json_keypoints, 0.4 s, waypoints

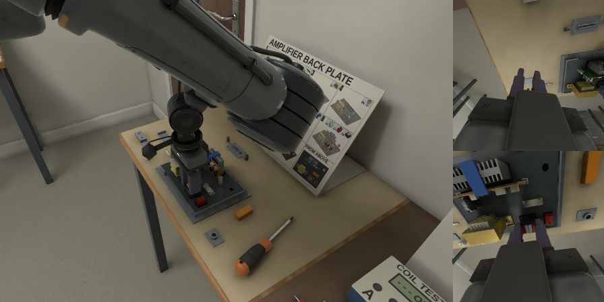R 295 -40 48, 0 0 -100, -1 -100 0, 29. L 441 214 118, 0 -1 -100, -36 -93 0, 20. Base. Camera 47 -577 630, 43 65 -63, 84 -55 0
{"right": {"points": [295.4, -40.0, 168.2, 295.2, -15.4, 48.2, 294.8, -64.2, 48.2]}, "left": {"points": [440.6, 214.9, 237.8, 433.5, 195.3, 117.9, 447.9, 233.1, 117.7]}, "base": [0.0, 0.0, 0.000]}

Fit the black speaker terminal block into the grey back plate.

{"right": {"points": [297.4, -40.5, 163.4, 297.1, -30.4, 43.4, 296.9, -50.4, 43.4]}, "base": [0.0, 0.1, 0.000]}
